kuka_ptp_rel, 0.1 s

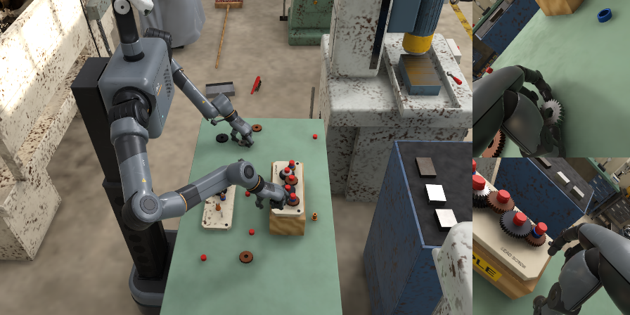R joints 19 69 -54 121 19 -52 65, 509 -221 163, 0 0 -100, 99 12 0, 43, tips 17 6 120, 27 87 121, 6 44 75, -13 40 67. L joints -23 53 -35 109 5 -24 33, 358 274 -2, 0 0 -100, -93 36 0, 21, tips 17 -20 107, 26 -71 108, 6 -44 72, -13 -40 64. Torso joints 858. Base. Camera 528 -1193 1358, -10 71 -70, 99 9 -5

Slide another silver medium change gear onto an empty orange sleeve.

R: PTP_REL {A1 -0.09, A2 0.09, A3 0.04, A4 0.10, A5 -0.06, A6 0.03, A7 0.05}
R: GRIP(43.0)
L: PTP_REL {A1 -0.32, A2 0.35, A3 0.23, A4 0.70, A5 0.01, A6 -0.28, A7 0.12}
L: GRIP(5.3)
L: SET_middle({middle_x 0.0, middle_y 0.0, middle_z -0.9})
L: SET_ring({ring_x 0.0, ring_y 0.0, ring_z -0.9})
